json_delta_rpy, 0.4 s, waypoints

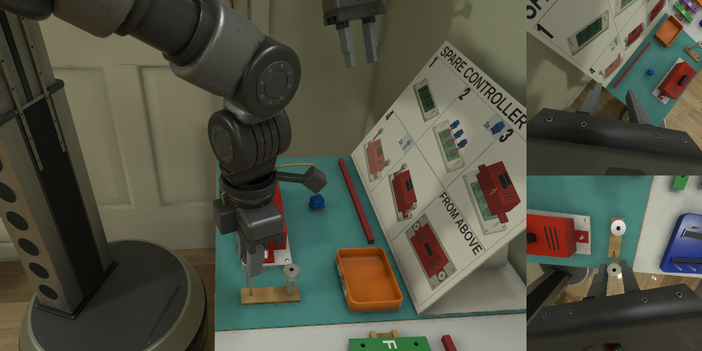R 543 -272 887, 0 0 -100, 66 -75 0, 24. L 621 154 1033, 33 -29 -90, -66 -76 0, 44. Base. Camera 683 -672 1354, -24 76 -60, 95 31 2

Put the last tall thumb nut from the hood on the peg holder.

{"right": {"position": {"x": -0.1, "y": 0.0, "z": -15.0}, "rotation": {"roll": -0.1, "pitch": 0.0, "yaw": 1.0}, "grip": 0.00}, "left": {"position": {"x": -0.4, "y": -0.6, "z": 0.5}}}
